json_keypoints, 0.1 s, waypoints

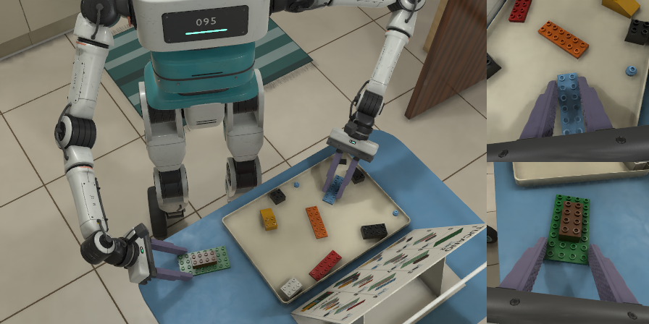R 548 -125 17, -5 73 -68, 100 7 0, 62. L 399 308 25, 52 -41 -75, -63 -78 0, 31. Base. Camera 1241 -133 1462, -56 12 -82, 18 98 3
{"right": {"points": [554.3, -212.6, 98.8, 507.3, -127.8, 16.9, 589.5, -122.3, 17.0]}, "left": {"points": [337.6, 357.7, 115.4, 383.6, 288.2, 25.4, 415.3, 327.6, 25.4]}, "base": [0.0, 0.0, 0.000]}

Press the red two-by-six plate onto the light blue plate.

{"right": {"points": [553.8, -211.9, 95.7, 511.7, -126.5, 14.0, 584.0, -121.7, 13.9]}, "left": {"points": [340.1, 356.2, 126.3, 395.3, 298.2, 36.4, 408.0, 313.8, 36.4]}, "base": [0.5, -0.1, 0.000]}
